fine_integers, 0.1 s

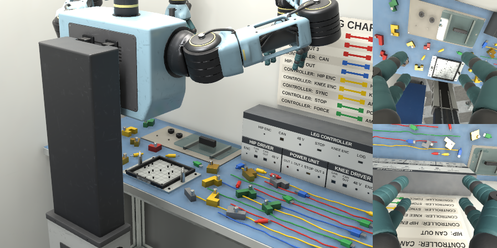R 504 -198 390, 2 0 -100, -7 100 0, 72, tips 19 -43 131, 19 45 131, -19 45 131, -19 -45 131. L 514 228 383, -1 0 -100, 22 -98 0, 72, tips 19 44 131, 19 -45 131, -19 -45 131, -19 45 131. Base. Camera -854 -944 787, 72 59 -37, 64 -77 1
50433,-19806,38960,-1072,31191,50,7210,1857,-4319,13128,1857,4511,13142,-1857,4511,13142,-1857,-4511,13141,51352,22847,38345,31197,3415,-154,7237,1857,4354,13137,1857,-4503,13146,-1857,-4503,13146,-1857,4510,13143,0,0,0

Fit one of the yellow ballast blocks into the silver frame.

50082,-19863,38957,-1887,30991,95,5132,1857,-3107,13126,1857,3406,13140,-1857,3406,13140,-1857,-3407,13139,50186,25267,38391,30845,5702,-304,5266,1857,3249,13138,1857,-3404,13147,-1857,-3405,13147,-1857,3412,13144,-13,-1,0
